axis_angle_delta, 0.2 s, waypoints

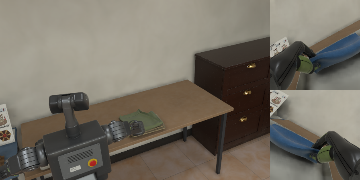R 503 -76 67, 57 25 -78, 80 4 59, 5, tips 16 33 126, 22 54 126, 4 53 126, -13 48 122, -28 49 109. L 507 131 65, 56 -26 -79, -81 6 -59, 5, tips 16 -33 125, 20 -55 127, 6 -53 127, -12 -47 121, -28 -49 109. Base. Camera -1027 110 1166, 82 -35 -45, -42 -90 -6

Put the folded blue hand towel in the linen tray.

right position: -0.1 0.0 -0.1; rotation: 0.42 0.87 0.24 0.1; gripper: 0.0; thumb: 0.4 3.8 -1.7; index: -0.3 -2.1 -1.0; middle: 0.1 -1.0 -0.5; ring: 0.0 -0.1 0.0; little: 0.0 0.1 0.0
left position: -0.1 -0.1 -0.1; rotation: -0.38 0.81 -0.45 0.1; gripper: 0.0; thumb: 0.3 -3.6 -1.6; index: 0.0 2.2 -1.0; middle: -0.1 1.2 -0.6; ring: 0.0 0.2 -0.1; little: 0.0 0.0 0.0
base: 0.0 0.0 0.0
